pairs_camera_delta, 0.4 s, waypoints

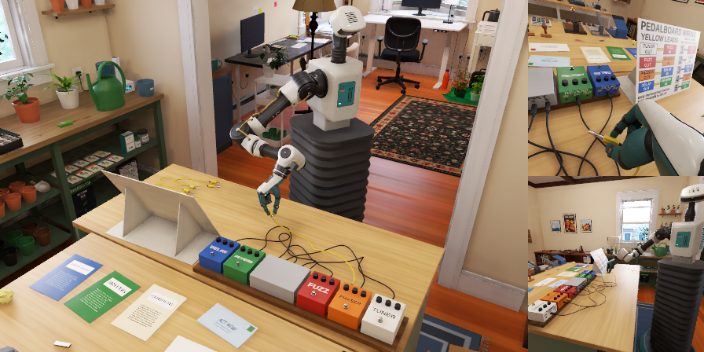R 26 133 1702, 13 98 15, -96 16 -23, 3, tips 15 34 124, 16 57 126, 7 45 64, -10 42 57, -22 42 52. Base. Camera 1051, 0 -88 -48

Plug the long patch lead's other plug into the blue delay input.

position x=+1 y=+1 z=-1 rotation rx=+0.1 ry=+0.0 rz=+0.1 grip=-3 thumb thumb_x=+0 thumb_y=+8 thumb_z=-2 index index_x=+1 index_y=-7 index_z=-2 middle middle_x=+0 middle_y=+0 middle_z=+0 ring ring_x=-1 ring_y=-1 ring_z=+1 little little_x=+0 little_y=+0 little_z=+0 | base forward=-8 left=-6 turn_left=+0.0
